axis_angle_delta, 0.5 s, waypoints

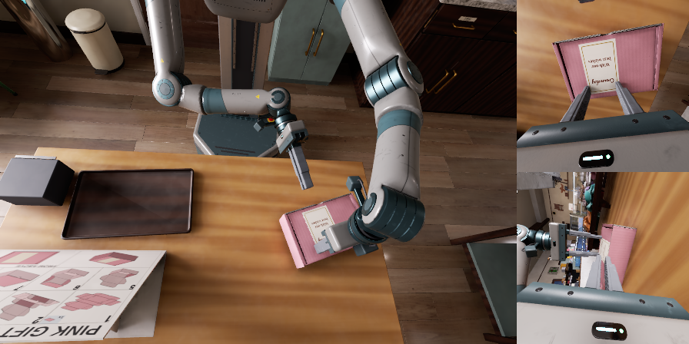R 649 257 900, 89 40 -21, -20 -9 -98, 9. L 801 327 887, 3 1 -100, -41 91 0, 61. Base. Camera 919 86 1482, -44 5 -90, -10 99 11

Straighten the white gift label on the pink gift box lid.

right position: 0.0 0.0 0.0; rotation: 0.70 -0.67 -0.22 0.1; gripper: 0.9
left position: -0.5 -0.2 0.9; rotation: -0.28 -0.91 -0.31 0.1
base: 0.0 0.0 0.0
